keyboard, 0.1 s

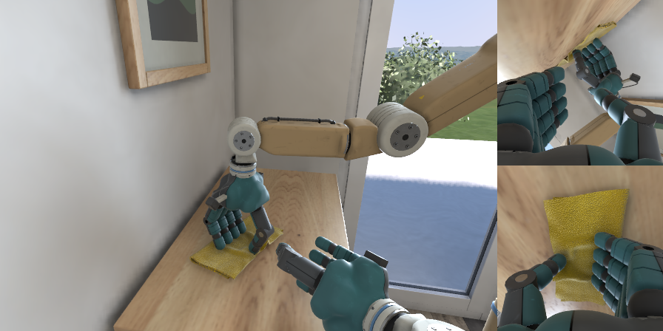R -18 441 604, -2 100 0, -80 -2 60, 47, tips 0 -38 181, 43 34 183, 14 34 183, -14 34 183, -43 34 183. L 101 371 439, -40 21 89, -80 -56 -23, 49, tips 0 39 180, 43 -36 184, 14 -36 184, -14 -36 184, -43 -36 184. Camera 1423, 0 38 93, 100 0 0

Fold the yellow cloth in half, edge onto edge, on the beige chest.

R> a1 z14
